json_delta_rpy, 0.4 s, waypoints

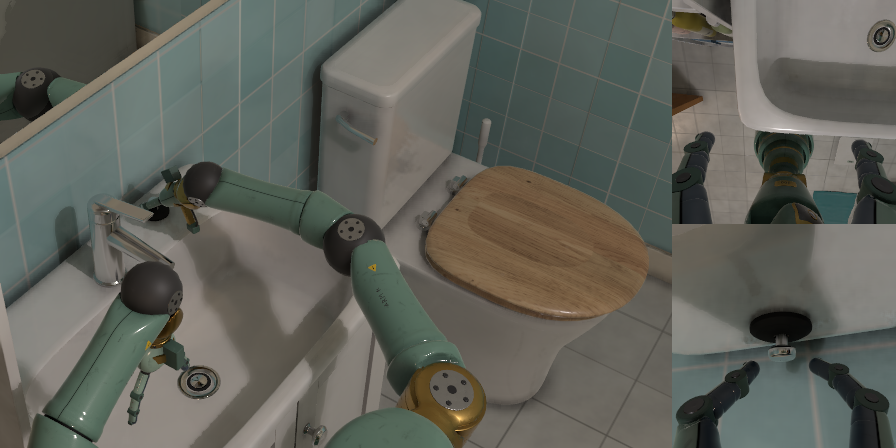R 665 -348 876, 71 -19 -67, 25 97 0, 31, tips 0 -21 97, 0 21 97. L 358 19 991, 0 0 -100, 0 -100 0, 83, tips 0 50 96, 0 -49 97. Camera -194 628 2021, 35 -65 -68, -85 -53 7

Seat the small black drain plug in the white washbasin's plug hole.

{"right": {"position": {"x": 7.2, "y": -3.2, "z": -10.1}, "rotation": {"roll": -0.1, "pitch": 0.0, "yaw": 0.0}, "thumb": {"thumb_x": 0.0, "thumb_y": -0.2, "thumb_z": 0.0}, "index": {"index_x": 0.0, "index_y": 0.3, "index_z": 0.0}}, "left": {"position": {"x": -0.3, "y": 0.0, "z": 0.1}, "rotation": {"roll": -0.1, "pitch": -0.1, "yaw": 0.0}}}
